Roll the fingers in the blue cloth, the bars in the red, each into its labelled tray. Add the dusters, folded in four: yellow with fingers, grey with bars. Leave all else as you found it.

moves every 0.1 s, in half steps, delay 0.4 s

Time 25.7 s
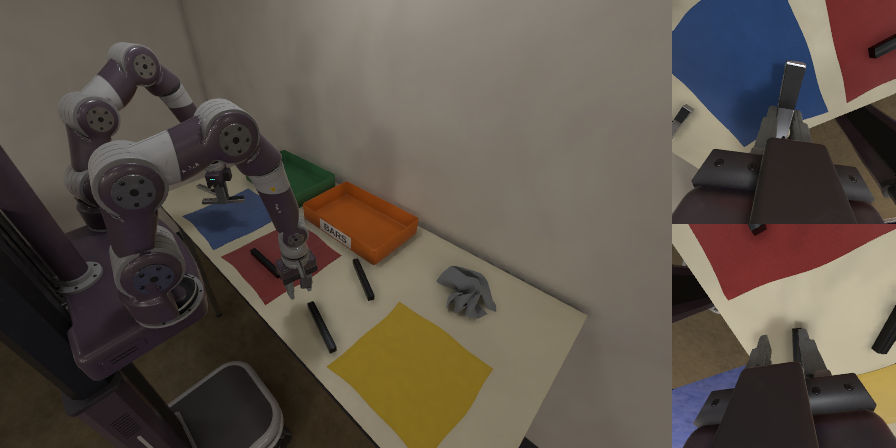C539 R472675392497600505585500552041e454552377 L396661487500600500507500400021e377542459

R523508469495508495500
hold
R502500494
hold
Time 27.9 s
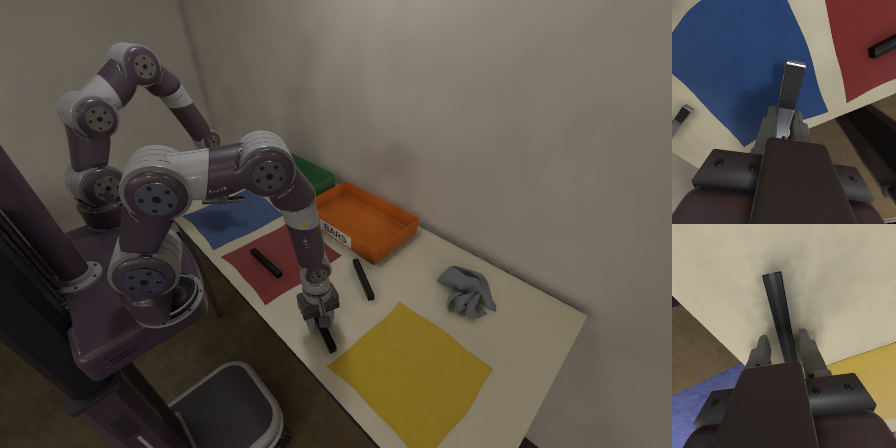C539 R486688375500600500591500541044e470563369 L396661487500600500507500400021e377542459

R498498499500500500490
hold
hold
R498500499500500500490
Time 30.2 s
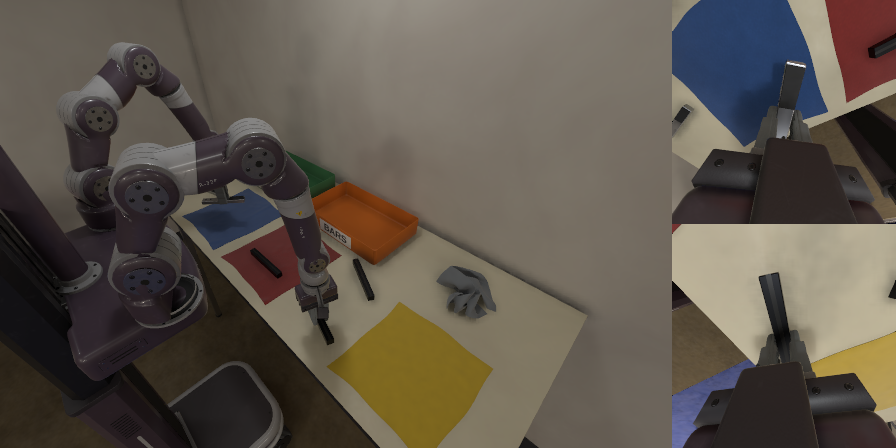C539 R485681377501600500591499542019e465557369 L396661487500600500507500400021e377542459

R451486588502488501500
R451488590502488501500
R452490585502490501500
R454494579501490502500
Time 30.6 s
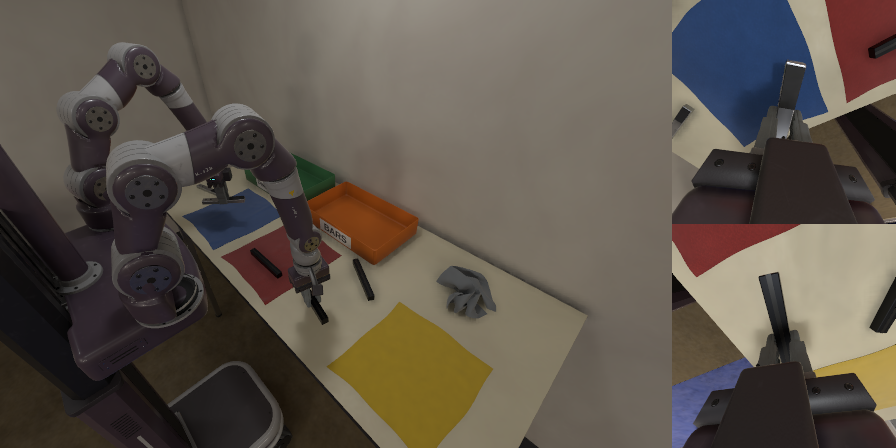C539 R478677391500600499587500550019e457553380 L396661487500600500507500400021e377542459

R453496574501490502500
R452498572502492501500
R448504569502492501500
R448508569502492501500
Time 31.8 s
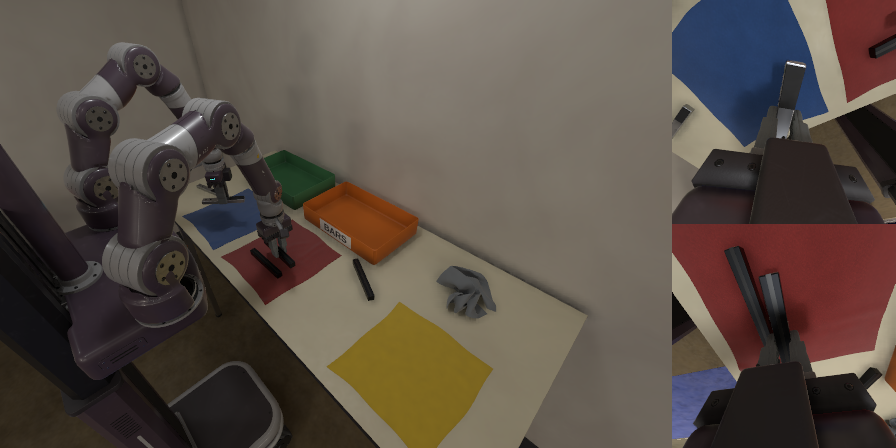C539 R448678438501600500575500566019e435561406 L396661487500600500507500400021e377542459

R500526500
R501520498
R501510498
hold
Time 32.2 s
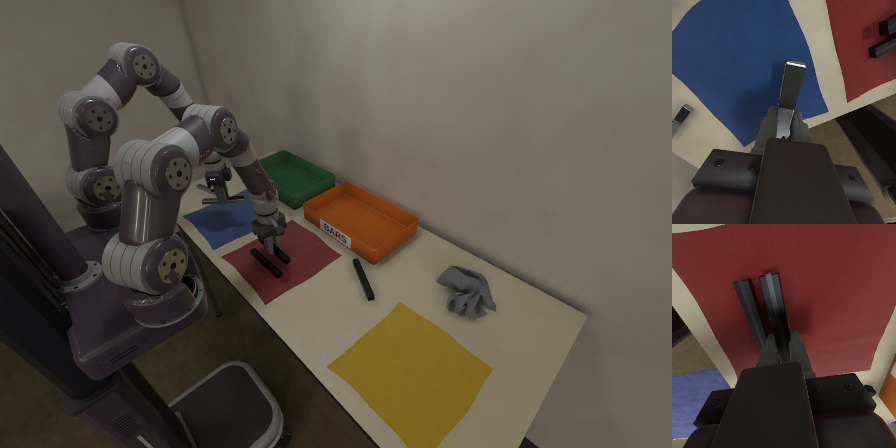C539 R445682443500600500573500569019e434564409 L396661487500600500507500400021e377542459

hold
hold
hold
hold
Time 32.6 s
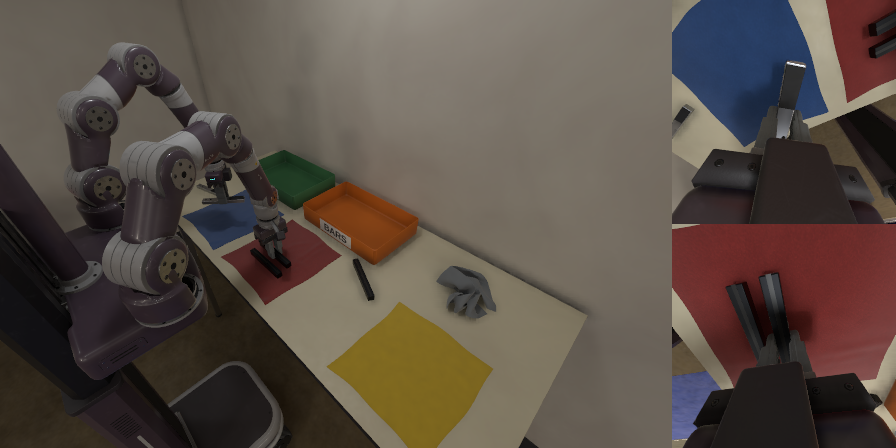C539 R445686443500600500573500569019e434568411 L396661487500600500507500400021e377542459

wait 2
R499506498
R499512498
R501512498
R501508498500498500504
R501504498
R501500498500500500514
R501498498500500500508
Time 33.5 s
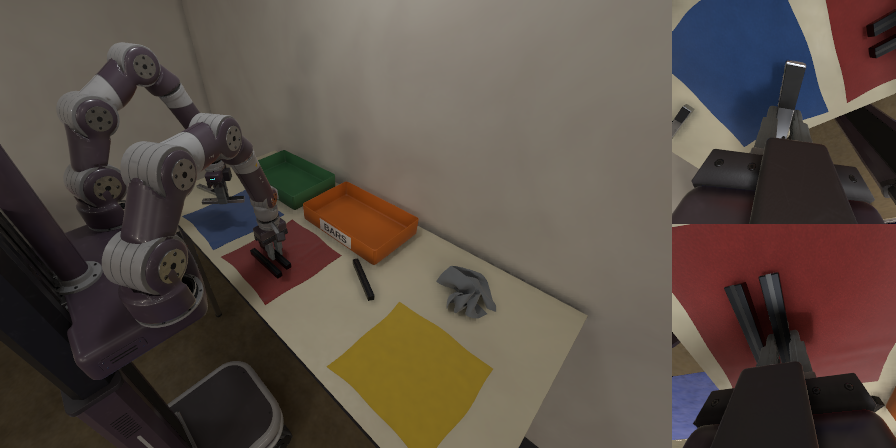C539 R445688443500600500573500569019e435569412 L396661487500600500507500400021e377542459

hold
hold
hold
hold
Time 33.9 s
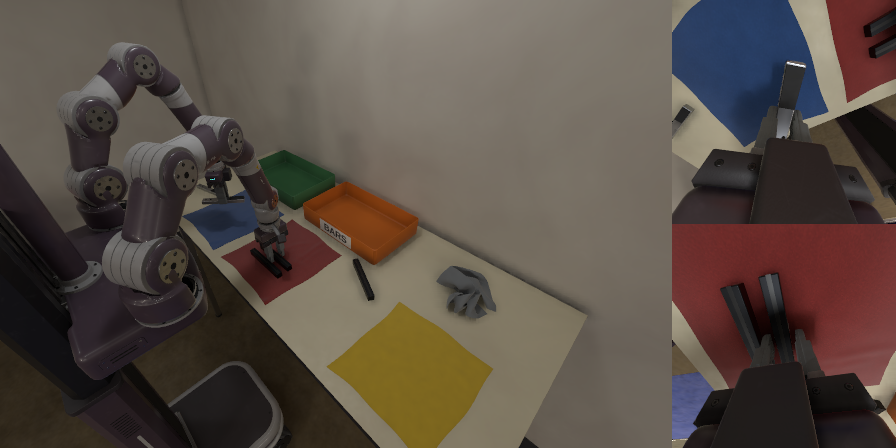C539 R445689443500600500572500569033e435570412 L396661487500600500507500400021e377542459

R499480498
R499464498
R501460496
R503462497500502500505
R512464493500506500500
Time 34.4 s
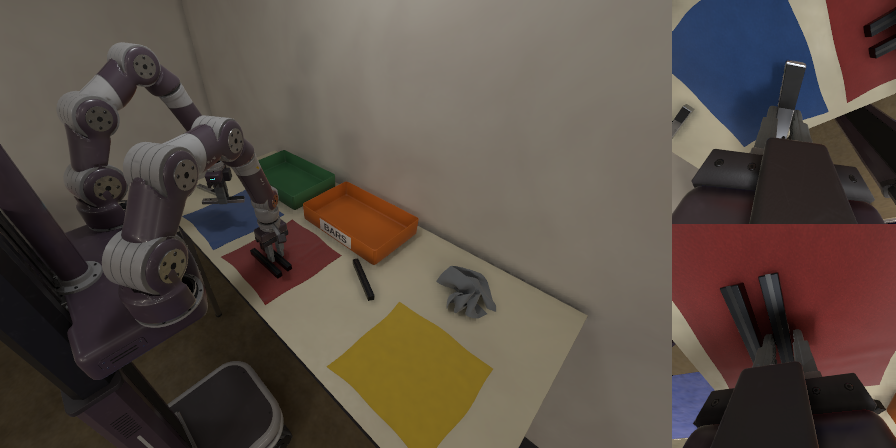C539 R445689443500600500572500569027e435570412 L396661487500600500507500400021e377542459

R523468485500512500500
R541470478500514500500
R559472474500516500500
R572472470500514500500
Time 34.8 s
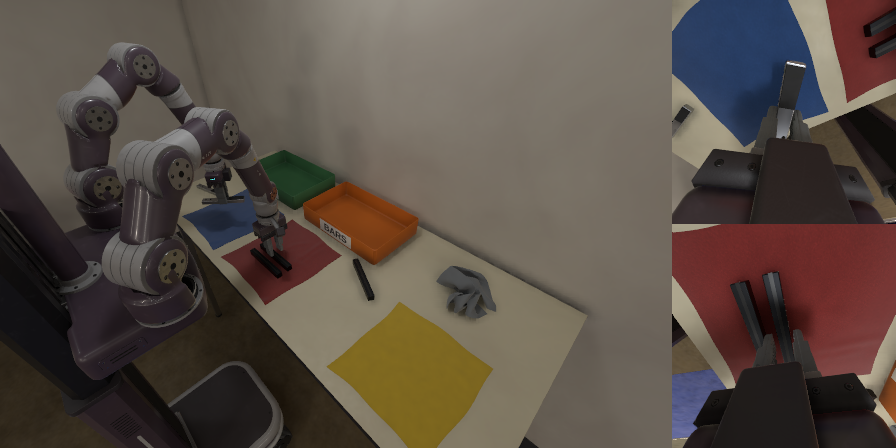C539 R445682443500600500572500569031e434564409 L396661487500600500507500400021e377542459

R579472467500514500504
R585476463500514500500
R585480461498516499500
R583486462499516498500
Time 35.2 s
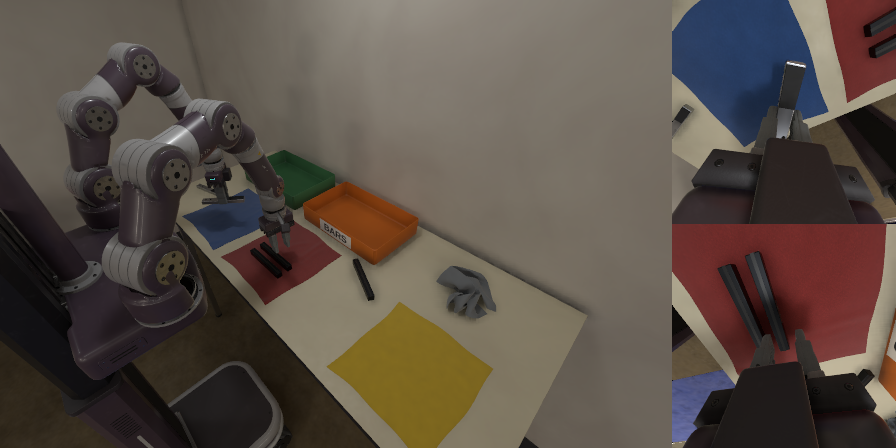C539 R453676440500600500579500562032e439559405 L396661487500600500507500400021e377542459

R580490466499514498503
R579498469501514498500
R578506471500514500500
R583510470500514500500
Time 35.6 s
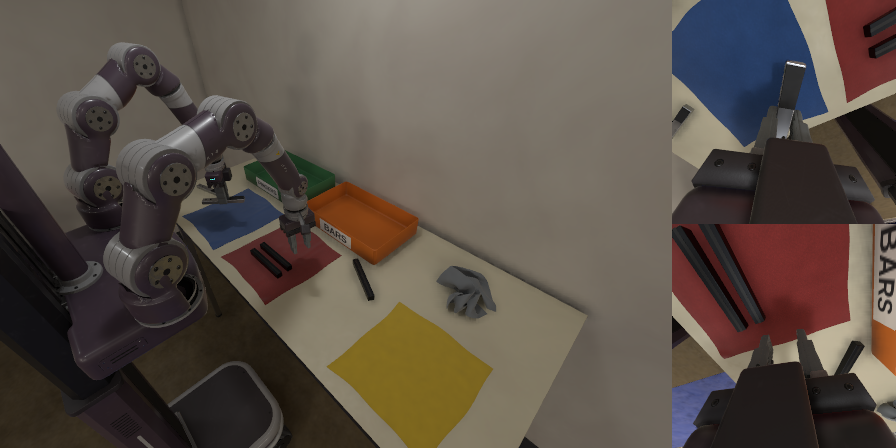C539 R471671433499600500585500553036e448557398 L396661487500600500507500400021e377542459

R585514469499512498500
R583518470499514498500
R580520472501514498504
R571518476501514498500
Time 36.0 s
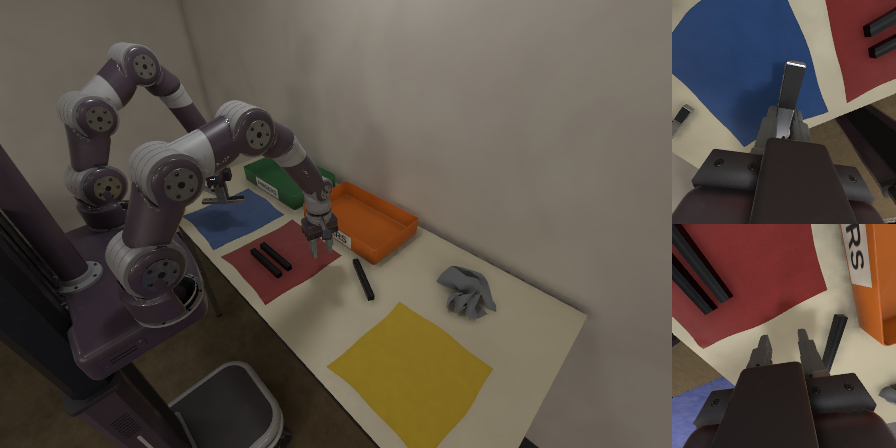C539 R487670426499600500590500544039e457559394 L396661487500600500507500400021e377542459

R560516479501514498500
R543512485501514498500
R529508491501512498500
R516502496499508498500
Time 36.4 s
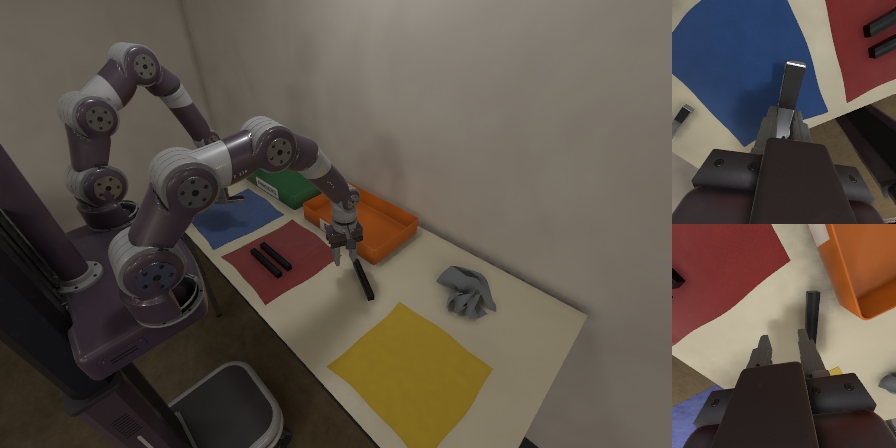C539 R505674421499600500594501535043e467566391 L396661487500600500507500400021e377542459

hold
hold
hold
hold
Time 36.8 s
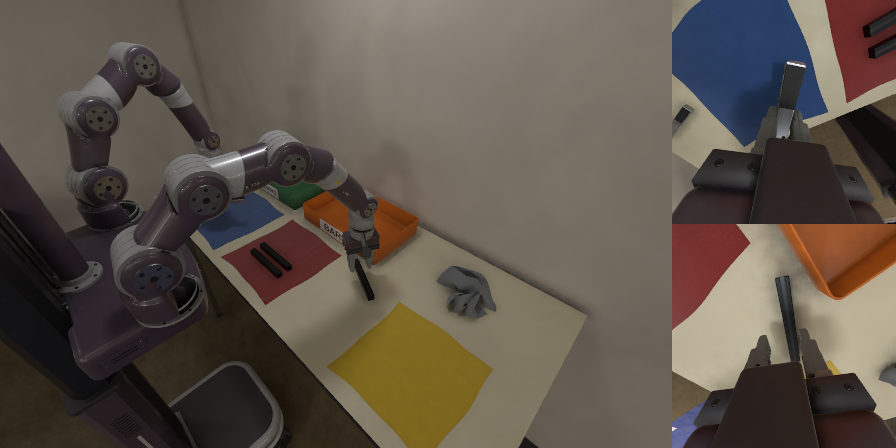C539 R515677417499600500597501526043e473571389 L396661487500600500507500400021e377542459

hold
hold
hold
R496498499
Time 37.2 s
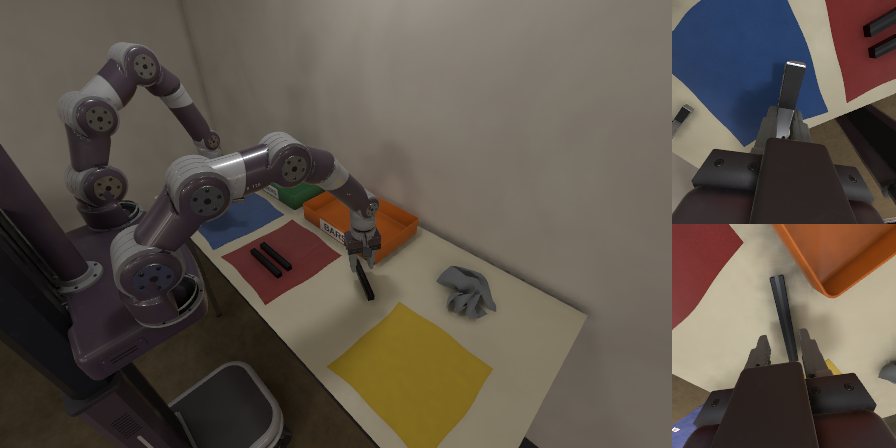C539 R515677417500600500597500524043e473572389 L396661487500600500507500400021e377542459

hold
R498498499
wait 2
R502514494500500500503
R502526492500500500497
R503532490
R504528493502498501492
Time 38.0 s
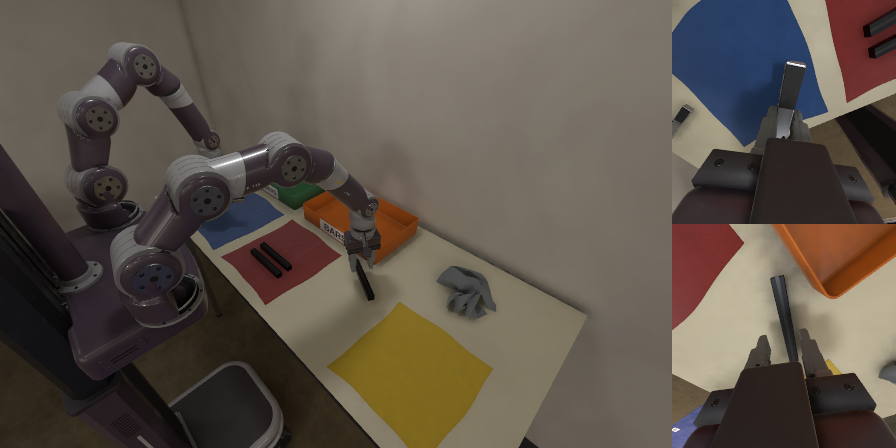C539 R515677418500600500597500524043e473572389 L396661487500600500507500400021e377542459

R502524494
R501520496
R499518498501500498500
R499516498
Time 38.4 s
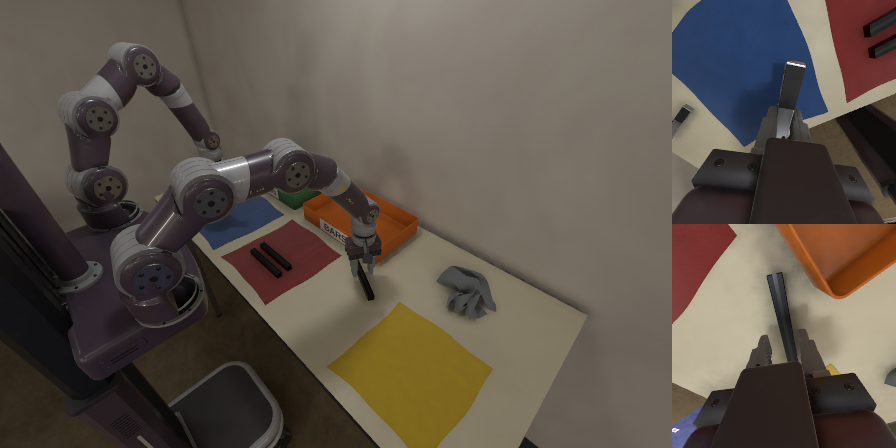C539 R516682416500600499597500524038e474575389 L396661487500600500507500400021e377542459

R498510499
R498506499
hold
hold
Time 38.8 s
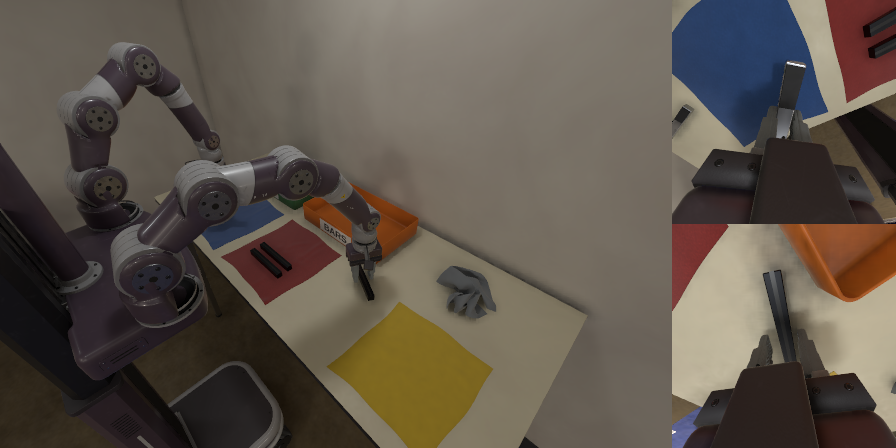C539 R516687416500600500597500525038e476580389 L396661487500600500507500400021e377542459

R499498498500500500490
hold
hold
R498498499
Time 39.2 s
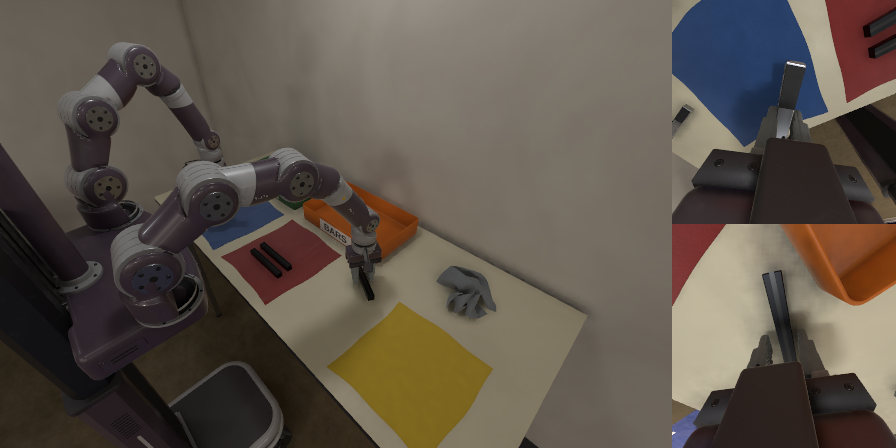C539 R516688416500600500597500525038e476580389 L396661487500600500507500400021e377542459

R498498499500500500491
hold
R498498499500500500490
R498498499500500500490
R499498498500500500490
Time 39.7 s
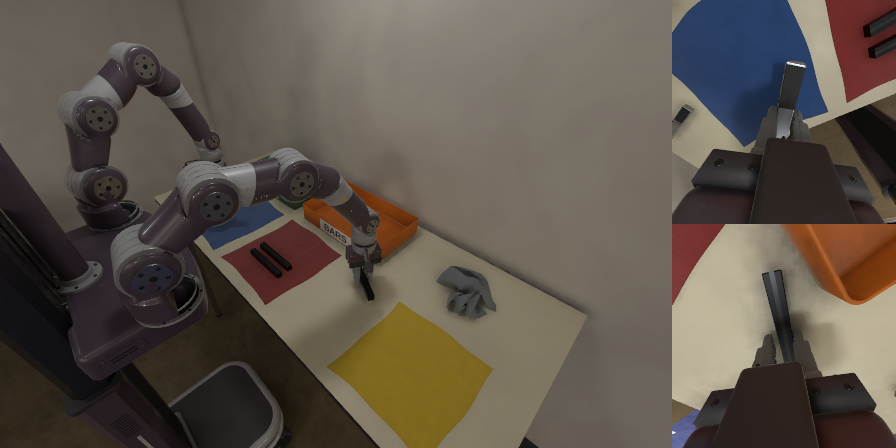C539 R516688416500600500597500525020e476580389 L396661487500600500507500400021e377542459

hold
hold
hold
hold
hold
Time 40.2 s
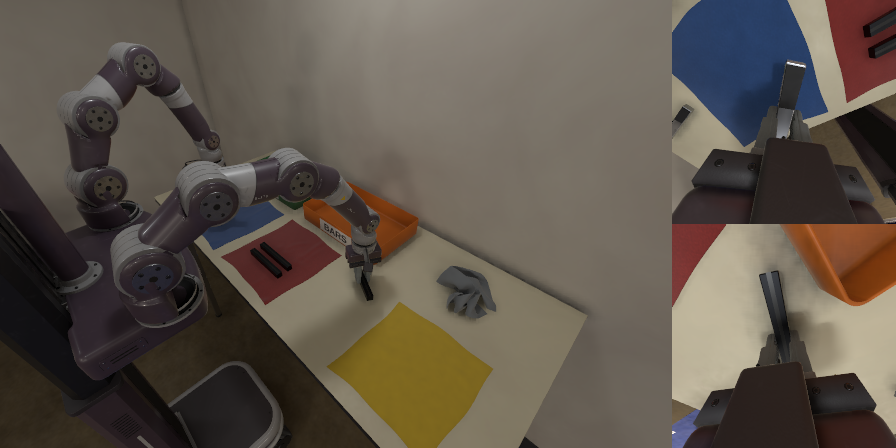C539 R516688416500600500597500525019e476580389 L396661487500600500507500400021e377542459

R496484499
R496468499
R494460498
R488464499
R479468501500494500500
R470472502500490500500
R455476506500486500500
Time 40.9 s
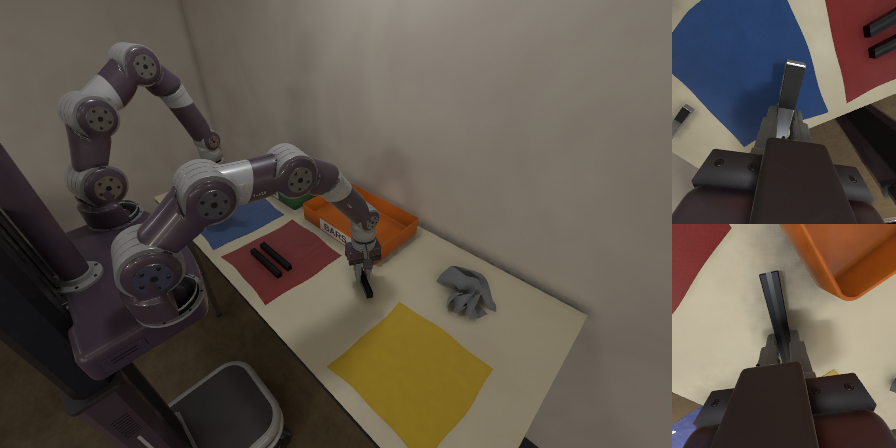C539 R516684416500600500597500525019e475576389 L396661487500600500507500400021e377542459

R439476512500486500500
R425474517499486502500
R418476519499488502500
R413482524499488502500
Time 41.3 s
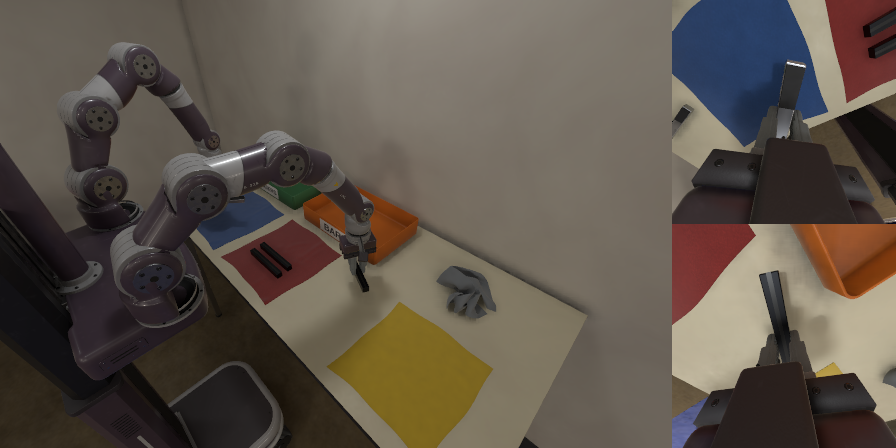C539 R511679416501600500595499530019e472571389 L396661487500600500507500400021e377542459

R412486526499486502500
R414492527499486502500
R419494524500486500500
R421498524502486501500
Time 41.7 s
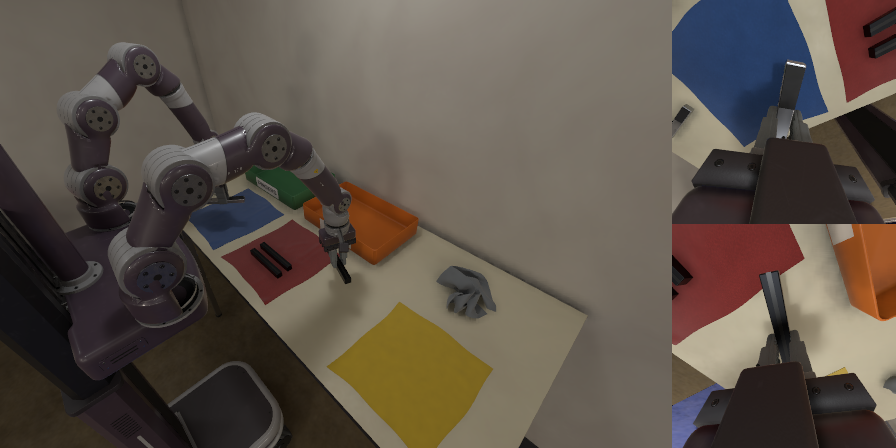C539 R496674420501600500592499539019e464563391 L396661487500600500507500400021e377542459

R419498526501486502500
R414500527499486502500
R413502530499486502500
R411506530499484502500
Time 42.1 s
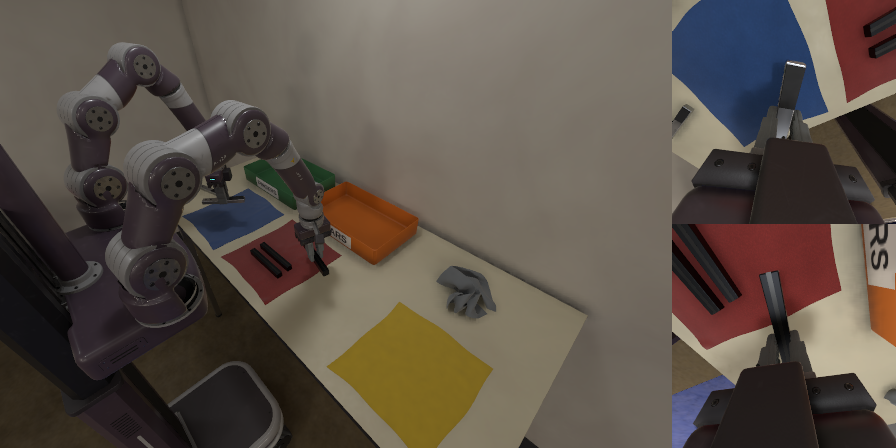C539 R478673426501600500588499548019e454558395 L396661487500600500507500400021e377542459

R416508529501484502500
R422510527502486501500
R434512524502486501500
R448512517501484502500
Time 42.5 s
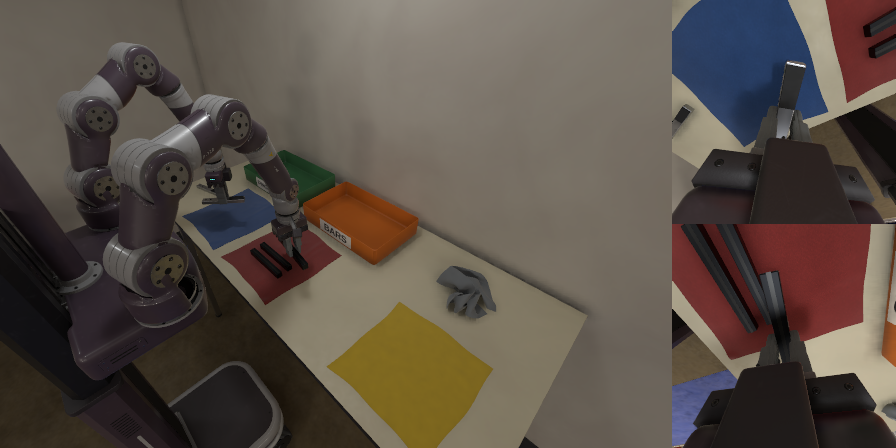C539 R461673432501600499582500557019e444556400 L396661487500600500507500400021e377542459

R461514512499486502500
R477518508500492500500
R486522505
R493522502
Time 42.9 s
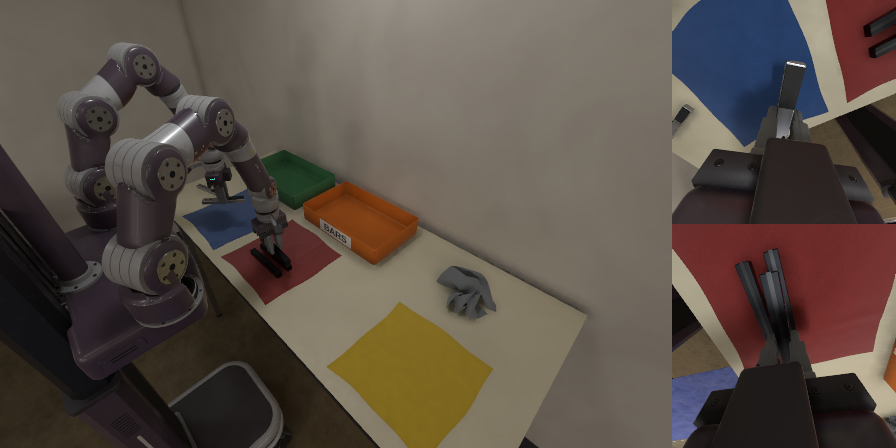C539 R446676438501600500576499565019e435557404 L396661487500600500507500400021e377542459

R496518499
R499510498
hold
hold
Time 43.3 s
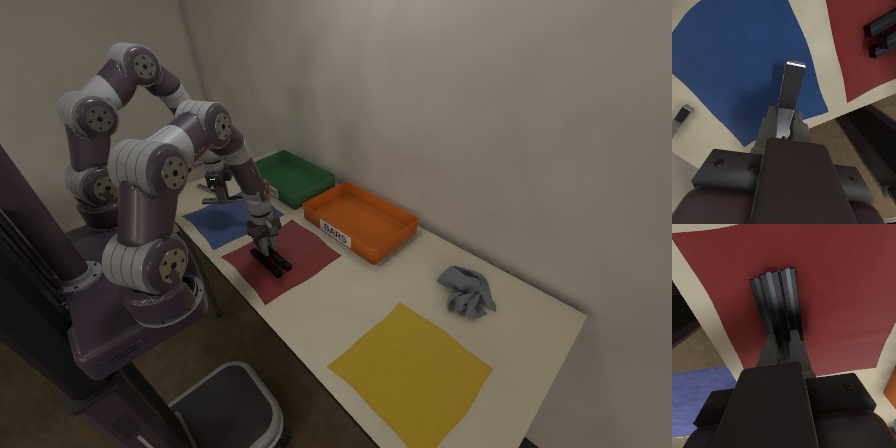C539 R441681440500600500572500569019e432562408 L396661487500600500507500400021e377542459

hold
hold
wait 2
R501498496
hold
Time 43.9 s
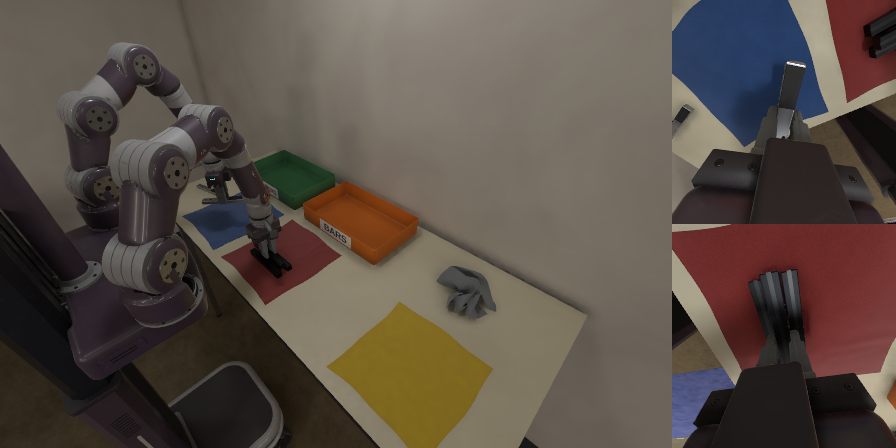C539 R441682440500600500572500569019e432563409 L396661487500600500507500400021e377542459

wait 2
R501504498
R501510498
R501512498
R499512498
R499508498
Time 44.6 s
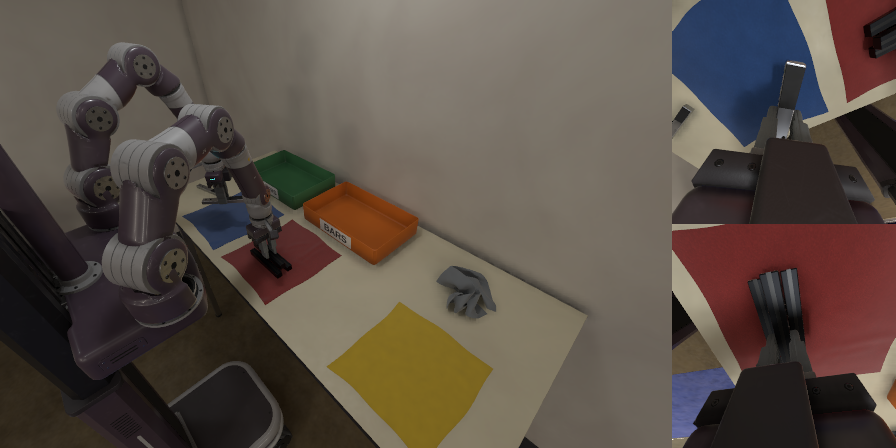C539 R441683439500600500572500569019e432563409 L396661487500600500507500400021e377542459

R499504498
hold
R501500496502500501506
R501498498
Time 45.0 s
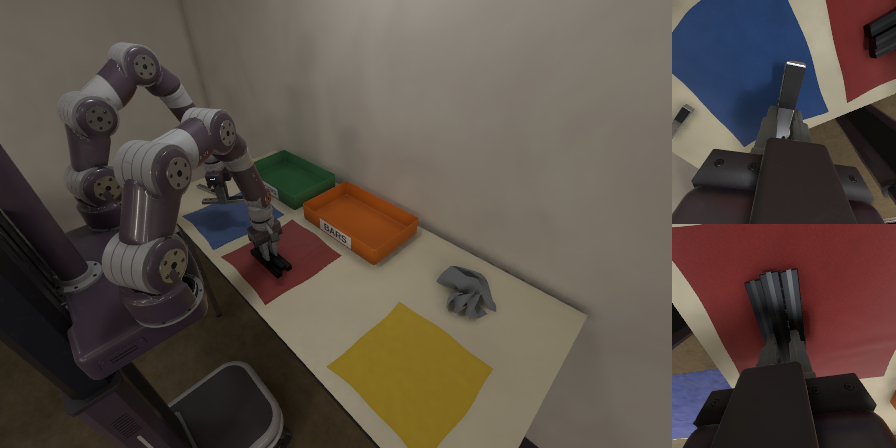C539 R441685440500600500572500569019e432565410 L396661487500600500507500400021e377542459

R501498498500500500514
R499498498500500500505
hold
hold
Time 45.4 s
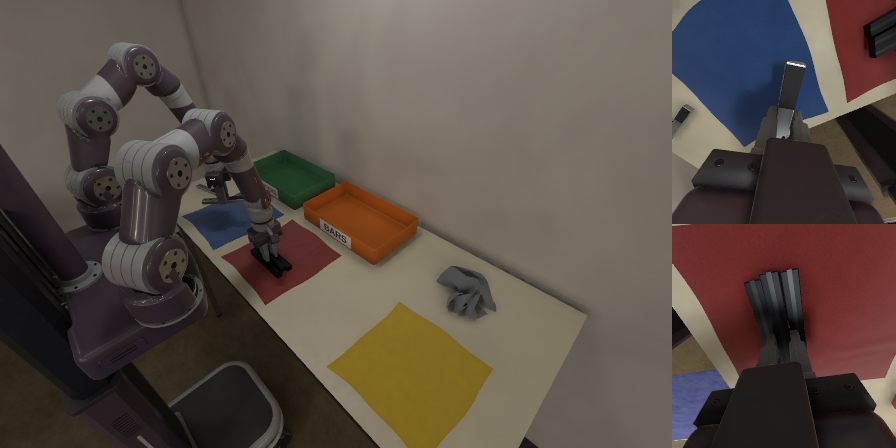C539 R441686439500600500572500569019e432566410 L396661487500600500507500400021e377542459

R501498498
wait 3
R499482498500500500503
R499466498500500500506 L501498496500502500500
R501462496 L502498494500514500500
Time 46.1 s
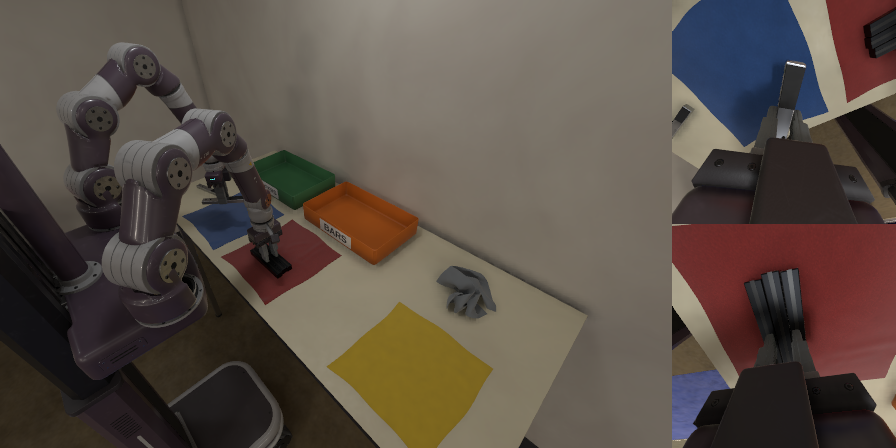C539 R441686439500600500572500569024e433566410 L396661487500600500507500400021e377542459

R504466493500500500504 L505498491500526500500
R505470489 L508498488500532500500
R509470484500500500504 L513500483500534500500
R514472471 L517502476501534498500
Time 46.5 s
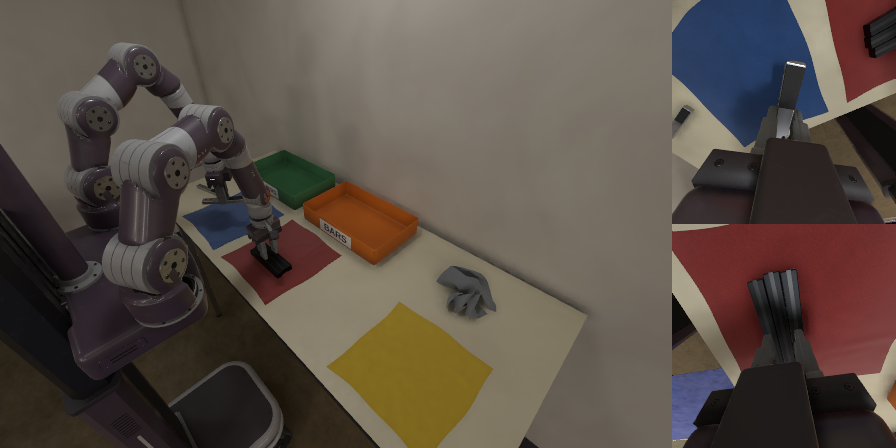C539 R441682439500600500572500569030e432563409 L396661487500600499505499400021e377542459

R519472460500500500504 L521504468501534498500
R524474450 L527504462500534500500
R528476443498500499504 L532506457500534500500
R534476435 L538508452500534500500
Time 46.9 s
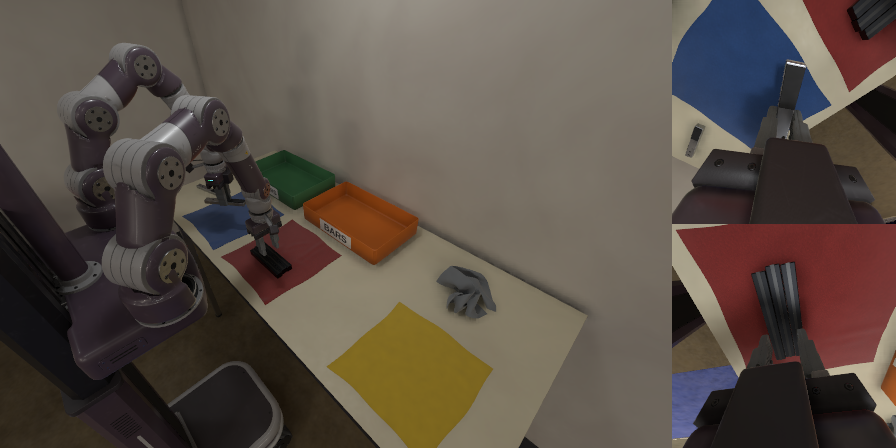C539 R443675437500600501572499569038e432558405 L398662484500600499482499402021e379542458

R539476425498500499504 L540510451501534498500
R541480416 L544512445501534498500
R539484415 L545512440500534500500
R525490445 L548512436500534500500
